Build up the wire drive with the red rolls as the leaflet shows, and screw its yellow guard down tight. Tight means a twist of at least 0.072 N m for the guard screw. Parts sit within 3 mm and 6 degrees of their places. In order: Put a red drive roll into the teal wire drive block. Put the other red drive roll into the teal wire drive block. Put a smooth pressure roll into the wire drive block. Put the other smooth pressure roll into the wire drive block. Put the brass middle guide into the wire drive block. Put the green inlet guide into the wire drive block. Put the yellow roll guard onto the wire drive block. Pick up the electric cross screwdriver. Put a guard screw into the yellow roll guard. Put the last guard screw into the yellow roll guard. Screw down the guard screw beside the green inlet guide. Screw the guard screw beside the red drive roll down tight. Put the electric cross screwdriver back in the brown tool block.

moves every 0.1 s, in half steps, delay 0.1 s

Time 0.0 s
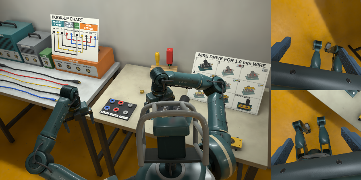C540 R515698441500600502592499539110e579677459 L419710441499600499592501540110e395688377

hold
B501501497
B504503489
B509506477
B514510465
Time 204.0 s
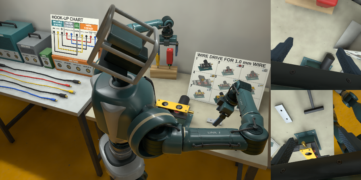C540 R584719452468594513459499409100e584660371 L538698572499600500597501475100e464648556

L497498488
hold
hold
hold
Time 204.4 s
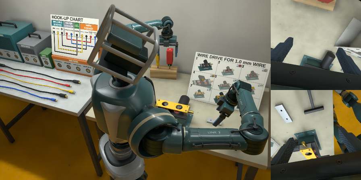C540 R584719452468594513459499409100e584660371 L537698570499600499597501475100e463648556

hold
hold
hold
hold
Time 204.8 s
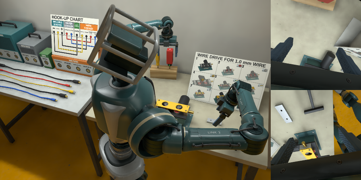C540 R584719452468594513459499409100e584660371 L537698570499600499597501475100e463648556

hold
hold
hold
hold
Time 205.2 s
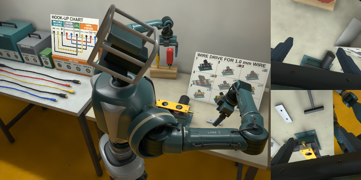C540 R584719452468594513459499409100e584660371 L537698570499600499597501475100e463648556

done
